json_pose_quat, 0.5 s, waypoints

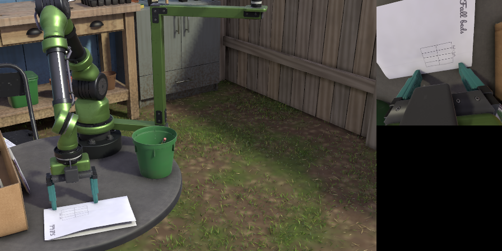R 333 78 16, 0 0 -100, 49 -87 0, 94. Camera 1280 587 674, -90 -19 -40, -21 98 -1
{"arm": {"position": [0.333, 0.078, 0.016], "rotation": [0.001, -0.968, -0.251, 0.000], "gripper": 0.094}}

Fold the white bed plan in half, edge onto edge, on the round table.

{"arm": {"position": [0.334, 0.077, 0.028], "rotation": [0.001, -0.969, -0.246, -0.001]}}
